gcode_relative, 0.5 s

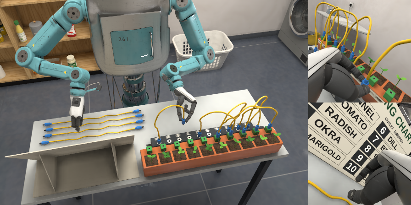R 430 -297 84, 16 -15 -98, 95 -24 20, 12, tips 15 28 125, 15 66 125, 7 44 74. L 529 150 137, 76 -37 -54, -45 -89 -1, 3, tips 14 -33 124, 16 -57 125, 7 -45 62. Base. Camera 1203 -108 987, -68 13 -72, 20 98 -1

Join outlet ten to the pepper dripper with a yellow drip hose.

T1 G91 G1 X0.0 Y-92.6 Z-11.2 A-15.9 B8.4 C5.9 S11.9
T2 G91 G1 X45.2 Y-29.1 Z-3.2 A-0.1 B-0.2 C0.1 S0.0
T2 M100 (thumb) -0.7 -1.7 -0.3
T2 M100 (index) 0.5 2.4 -1.9
